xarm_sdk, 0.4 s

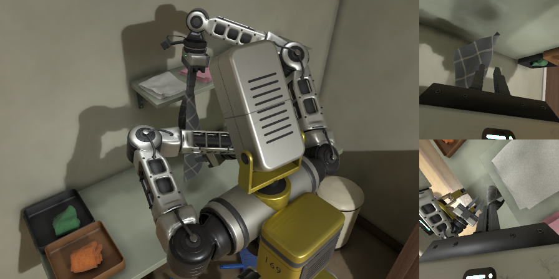R 452 -92 403, -4 20 -98, 91 -40 -12, 2. L 370 -67 200, 77 19 -61, -24 97 0, 21. Base. Camera -303 468 917, 61 -52 -60, -65 -76 0
right.set_servo_cartesian([451.6, -92.3, 403.4, -172.8, -9.7, 65.0])
right.set_gripper_position(15)
left.set_servo_cartesian([370.1, -67.0, 199.9, 179.9, 52.3, -166.4])
left.set_gripper_position(162)
base.move(0.0, 0.0, 0.0)

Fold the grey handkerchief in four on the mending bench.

right.set_servo_cartesian([451.5, -92.4, 403.6, -172.8, -9.7, 65.0])
right.set_gripper_position(41)
left.set_servo_cartesian([370.3, -66.9, 200.1, 179.9, 52.3, -166.4])
